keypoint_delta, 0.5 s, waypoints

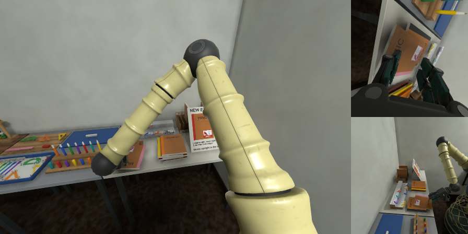R -285 500 485, -16 65 74, -16 -76 63, 47. Base. Head -29 28. Camera 607, 0 47 88, 100 0 0

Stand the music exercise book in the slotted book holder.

R487578421526427571548424524 B500500499
